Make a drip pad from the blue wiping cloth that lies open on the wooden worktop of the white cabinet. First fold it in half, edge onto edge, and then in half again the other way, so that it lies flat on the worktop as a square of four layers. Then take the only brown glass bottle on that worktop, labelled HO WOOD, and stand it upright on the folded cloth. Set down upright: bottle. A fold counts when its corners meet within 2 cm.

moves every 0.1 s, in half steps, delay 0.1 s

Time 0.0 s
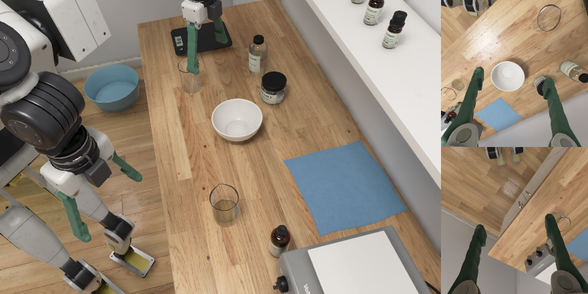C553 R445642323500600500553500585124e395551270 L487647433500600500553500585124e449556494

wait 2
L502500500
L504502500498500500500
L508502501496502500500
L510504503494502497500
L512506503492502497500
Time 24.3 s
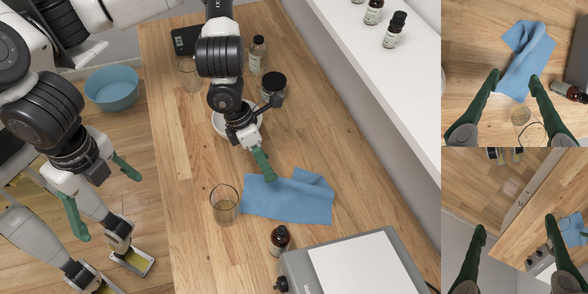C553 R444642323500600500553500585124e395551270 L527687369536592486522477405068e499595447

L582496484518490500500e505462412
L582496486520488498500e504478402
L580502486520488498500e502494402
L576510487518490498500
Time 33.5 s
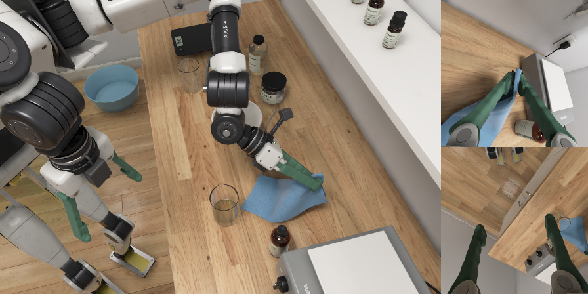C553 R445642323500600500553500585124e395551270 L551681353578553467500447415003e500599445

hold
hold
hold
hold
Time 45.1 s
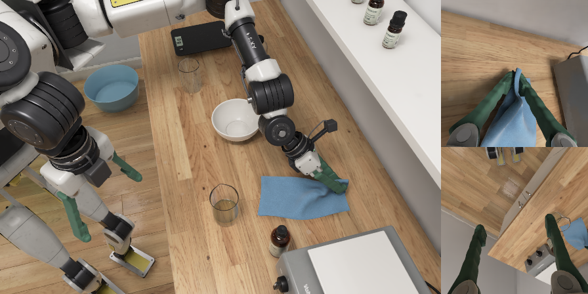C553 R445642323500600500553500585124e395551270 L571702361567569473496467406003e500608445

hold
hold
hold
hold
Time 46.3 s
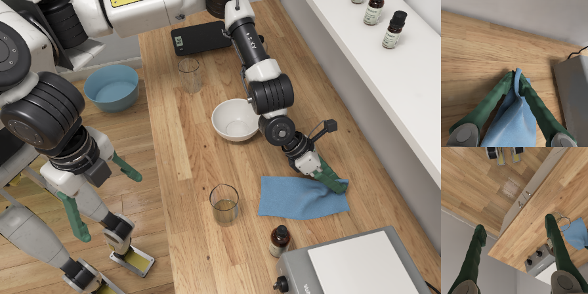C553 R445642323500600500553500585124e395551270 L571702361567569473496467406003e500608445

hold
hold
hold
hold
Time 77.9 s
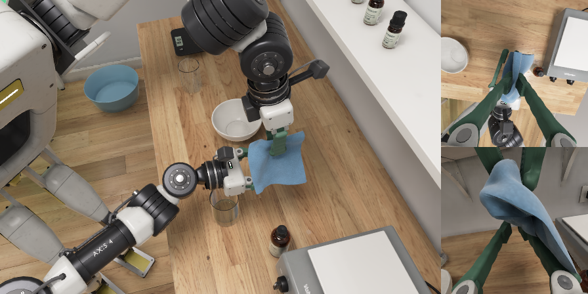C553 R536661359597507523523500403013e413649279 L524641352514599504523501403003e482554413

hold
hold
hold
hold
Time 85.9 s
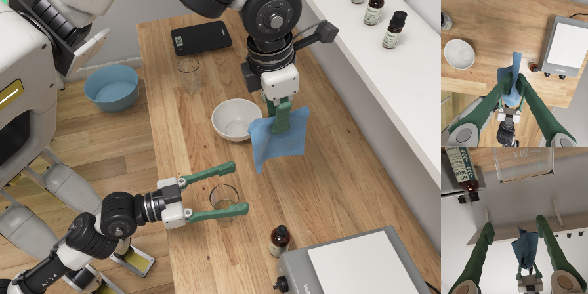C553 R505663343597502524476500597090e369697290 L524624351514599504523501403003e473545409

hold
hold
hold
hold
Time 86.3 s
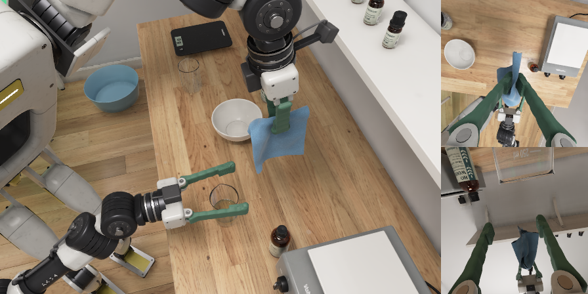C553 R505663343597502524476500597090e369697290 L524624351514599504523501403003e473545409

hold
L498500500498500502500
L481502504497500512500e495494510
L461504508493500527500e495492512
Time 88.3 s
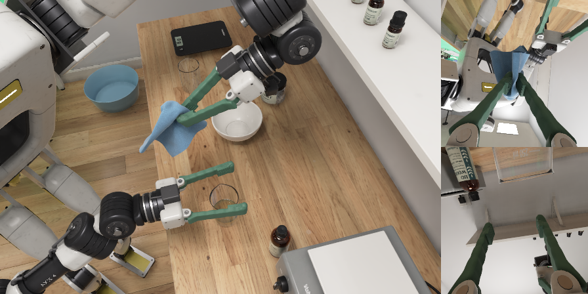C553 R505663343597502524476500597090e369697290 L477629361418554481523501403003e489564433

L498464500
R494496499500500498500 L494506497500500498500
L515518495503500490500
L541510492504500478500
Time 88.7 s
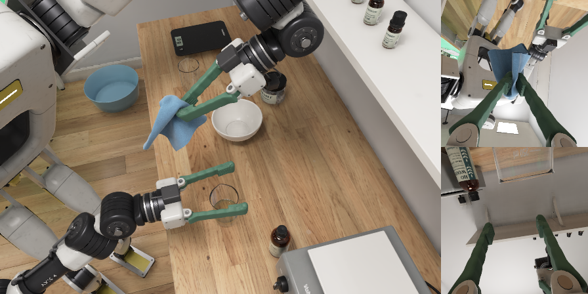C553 R504662343597502524476500597090e369697290 L477623361419555481523500403003e487561433

L560504486508500461500
L568502483513500447500
L576500479514500439500
R498500500 L584500480514500437500
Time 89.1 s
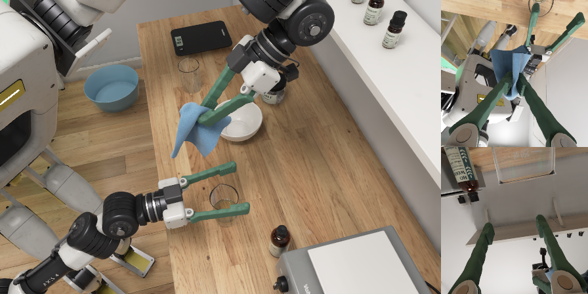C553 R505662343597502524476500597090e369697290 L491625358440579486523500403003e478548421

L590500483516500437500e464468458
R502502500 L592498485516500437500e471478465
L588496485514500439500e479486472
L582494484514500441500e480488476
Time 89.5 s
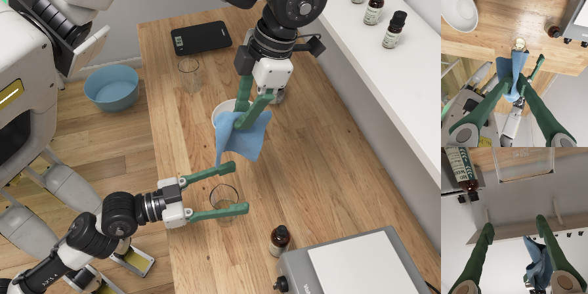C553 R505663343597502524476500597090e369697290 L509625355477597495523500403003e472543414

L566494486511500451500e484488480
L547494491507500465500e493496489
L527498495504500480500
hold
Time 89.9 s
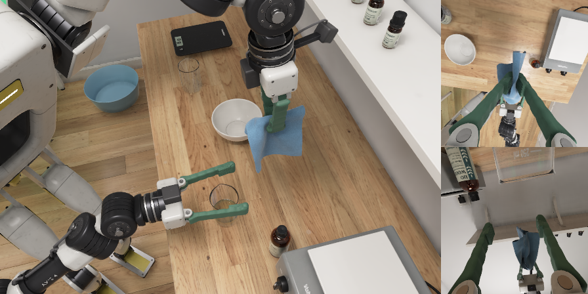C553 R505663343597502524476500597090e369697290 L523623352511599503523500403003e469541409

hold
hold
hold
hold
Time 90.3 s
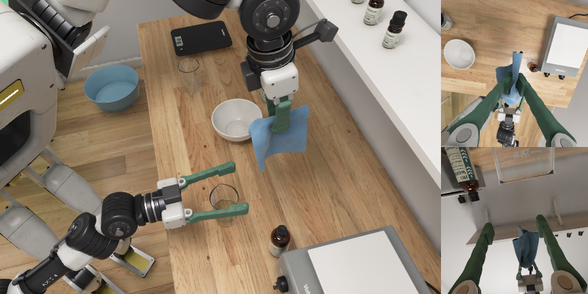C553 R505663343597502524476500597090e369697290 L524623351514599504523500403003e469541409

hold
hold
hold
hold
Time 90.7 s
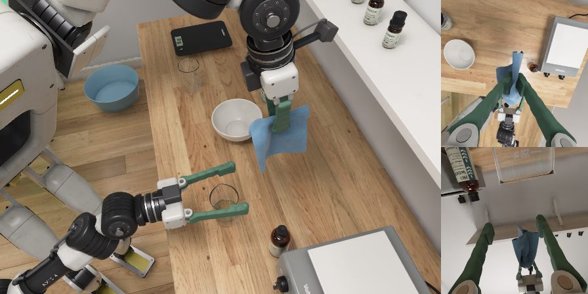C553 R505663343597502524476500597090e369697290 L524623351514599504523500403003e469541409

hold
hold
hold
hold
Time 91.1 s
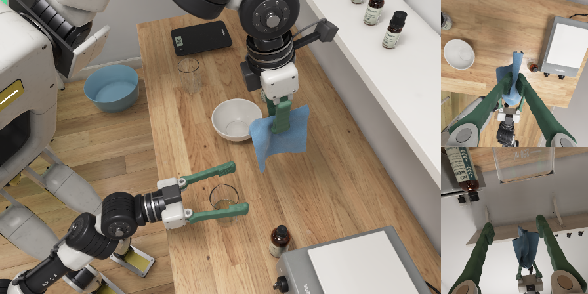C553 R505663343597502524476500597090e369697290 L524623351514599504523500403003e469541409

hold
hold
hold
hold
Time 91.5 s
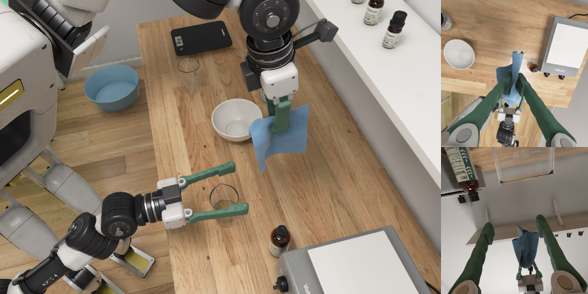C553 R505663343597502524476500597090e369697290 L524623351514599504523500403003e469541409

hold
hold
hold
hold
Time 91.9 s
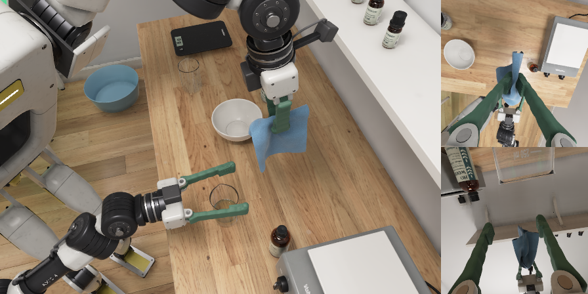C553 R505663343597502524476500597090e369697290 L524623351514599504523500403003e469541409

R491500493 L499516512504500500500
R481498486e486502481 L499534528508500501500
R468498477 L500550544510500501500
R459496472 L502560557514502501500
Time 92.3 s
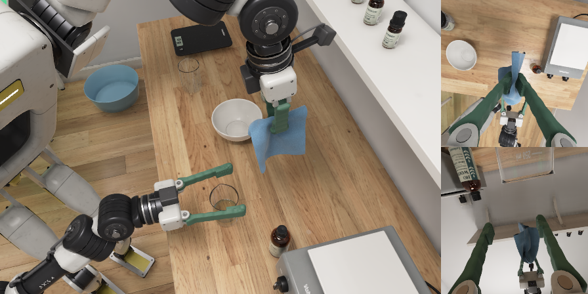C553 R503663341597502524476500597090e368697288 L524627354514599507523503403003e470542410

R453498467 L504566567516502502500
R453498465 L507564569518500500500
R453498465 L509564571518500500500
R451498463 L511564571518502502500e533534515
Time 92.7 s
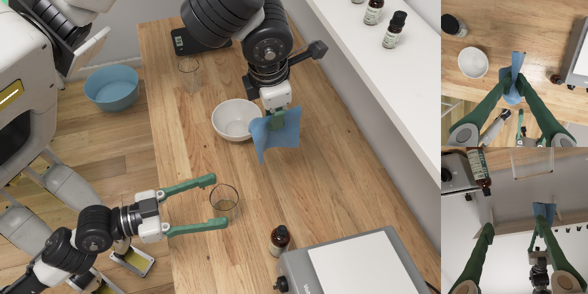C553 R493662334597502524476500597090e359699281 L525641368514597518522514404003e475546414

R451496463 L515562572518502502500
R453496463 L519560572518502500500
R454494461e458492454 L519556570518500500500
R456494461 L520552566518500500500
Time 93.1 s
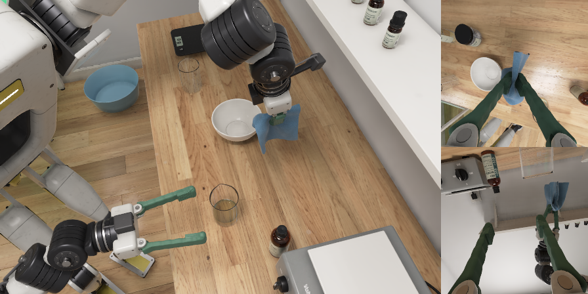C553 R482661326597502524476500597090e349700273 L528655384513594530521527406003e482553417

R459496466 L522550562516502500500
R463498470 L522546562514502499500e525536511
R464498474 L522538562514500501500e527540515
R466496475 L525532557512500501500e523538510
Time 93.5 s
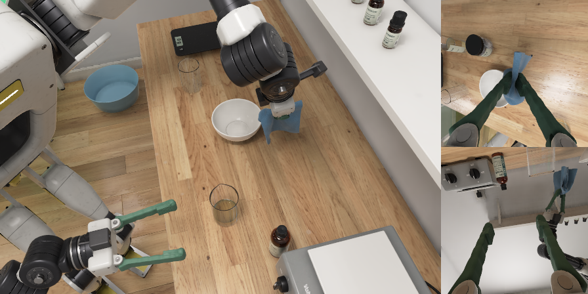C553 R472660318597502524476500597090e337697262 L533667400513589543520540411003e488563419

R468498475 L525530551512500499500e519534508
R470500475 L522528546512502499500e519534508
R476498480 L520522540510502499500e515528508
R481498484 L517518532508500499500e512524503
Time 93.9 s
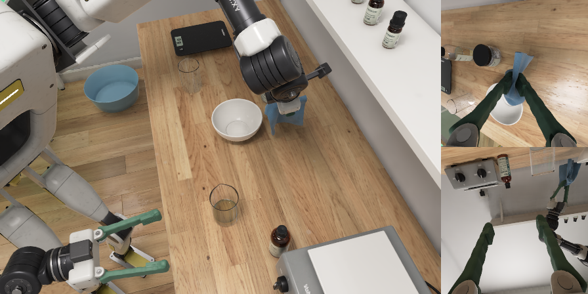C553 R466660313597502524476500597090e331695258 L538673410513586549520547414003e492568421

R489500493 L514522505
L510528477
L508532457
R500500498 L509530445
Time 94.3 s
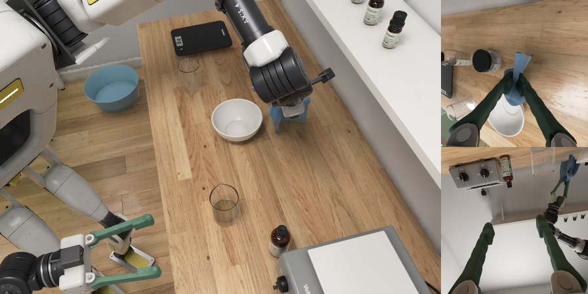C553 R463659311597502524476500597090e328694256 L541679411513584552520550415003e494576415

L514528437
L516526435
L514524437
L512526439
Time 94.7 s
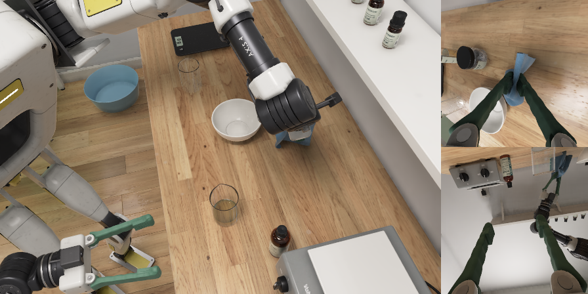C553 R463659311597502524476500597090e328694255 L544685397513584553520550416003e494584400

L512532443498502498500
L513538445496502498500
L513538451492500497500
L510538459488500497500
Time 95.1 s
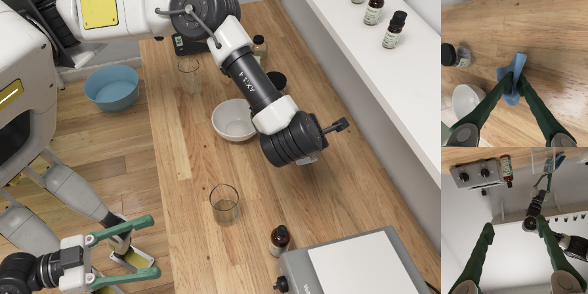C553 R463659311597502524476500597090e328694255 L547693385513585551520548415003e492593389

L507538465482500496500
L507536471480500496500
L509526475482502496500
L506520478486502497500
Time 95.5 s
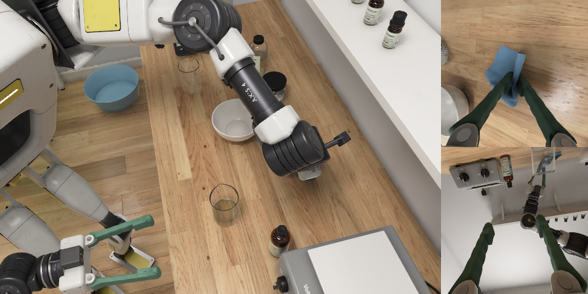C553 R463659311597502524476500597090e328694255 L549700377515590541521537410003e494595393

L503510486492500497500
L500504496
hold
hold
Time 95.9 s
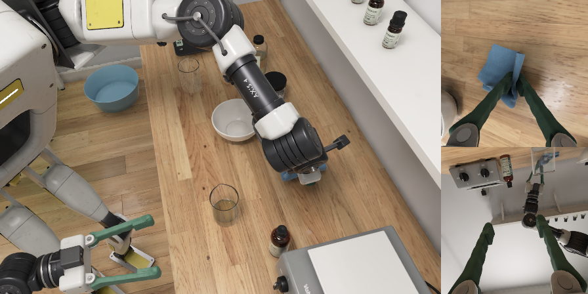C553 R463659311597502524476500597090e328694255 L549702375517592536521533408003e494596394

L500500500500500500512
L500498500
hold
hold
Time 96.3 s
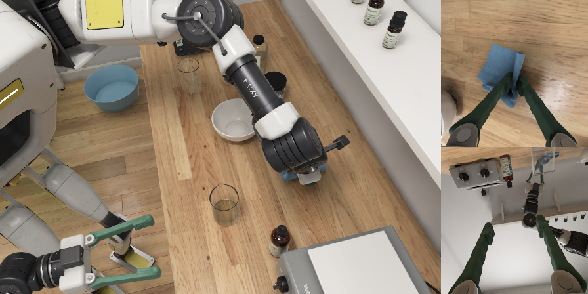C553 R463659311597502524476500597090e328694255 L549702375517592537521533408004e494596394

hold
hold
L502500500500500500510
L502498498
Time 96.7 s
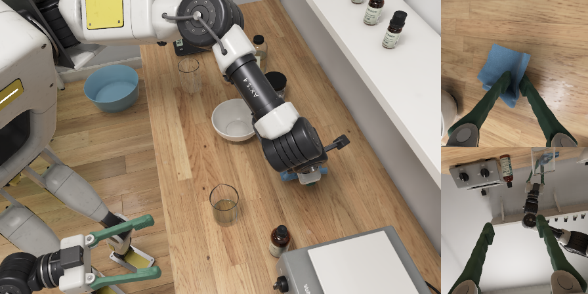C553 R463659311597502524476500597090e328694255 L549702375517592536521533408018e494596394

L500496498
L500486500
L498474500
R500500500 L498466496
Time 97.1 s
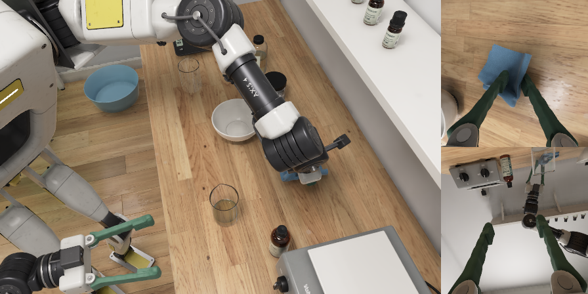C553 R463659311597502524476500597090e328694255 L549701375517592537521533408025e494595394

L496464496500498500515e492474497
L496460496496492500500e495468506
L498454500492482495500
L494464516485466492500
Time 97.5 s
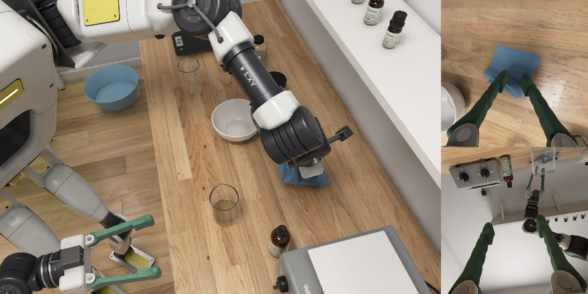C553 R463660311597502524476500597090e328694255 L549693374517592536524531408032e493589395

L487480529479454490500
L482490544475448488500
L477492550475446486500
L477492548475446486500
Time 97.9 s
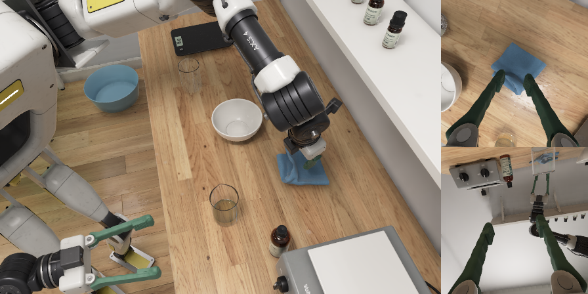C553 R463660311597502524476500597090e328694255 L546687380514595527554515417040e496583412

L478496544475448488500e501492609
L482500540475448488500e498502602
L484504539475448488500e494512598
L486506541475446488500
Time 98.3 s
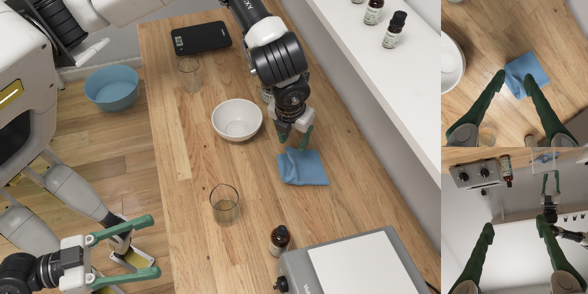C553 R463659311597502524476500597090e328693255 L541686389517597515583493445040e497582437

L486506539477448488500
L487504531479456490500
L486508525483464492500
L493504513490478495500
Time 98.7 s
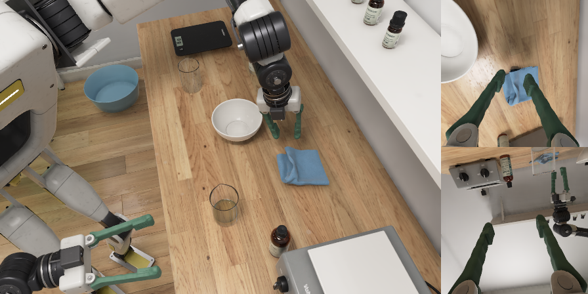C553 R463659311597502524476500597090e328694255 L538687398523597505596478482040e495587456

L497502506
hold
hold
L511502487508500505534
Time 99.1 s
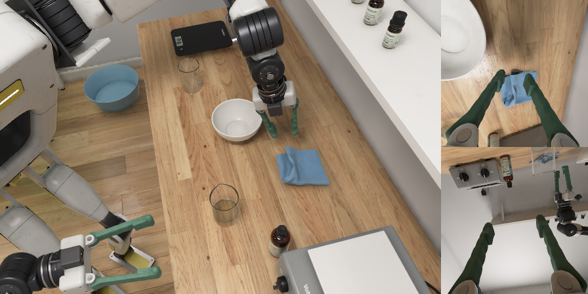C553 R463660311597502524476500597090e328694255 L537688400525597503597475493040e493588460

L523502474515496510500
L528504465521494514500e524486382
L528506465525494516500e519492365
L523506466526494517500e510500352
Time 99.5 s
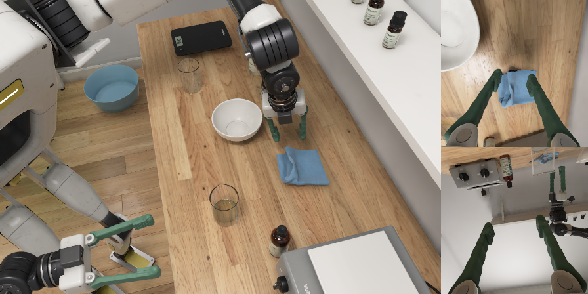C553 R463659311597502524476500597090e328694256 L542688394516597515599485493067e498586437

L516510475526494517500e500508353
L512510483525494514500e490514360
L509514487521494512500e484524376
L505526492514498505500e489528425
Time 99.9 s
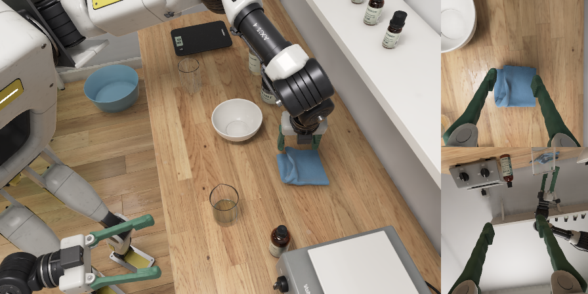C553 R463659311597502524476500597090e328694256 L545691389502594534600499496074e497590406

L502536500e498522476
L502536504
L499532506
L500528502
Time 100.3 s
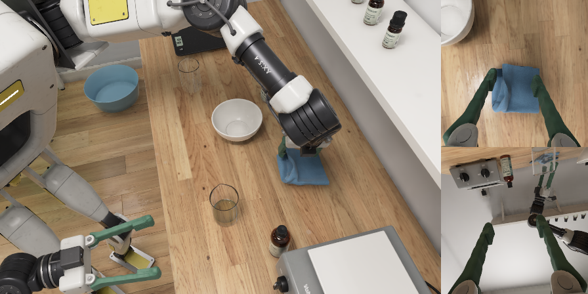C553 R463659311597502524476500597090e328694255 L546698389501593538600500497074e497594402

L500522502500500500490
L504510500
L510500499498500500481
L512498501
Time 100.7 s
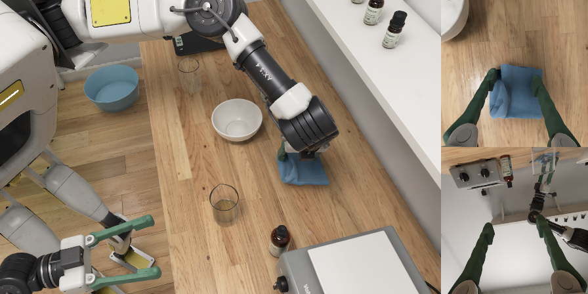C553 R463660311597502524476500597090e328694255 L546702389501593538600500497071e497596402

L512498501500500500488
L510500499
L508502499500500500491
L508504499
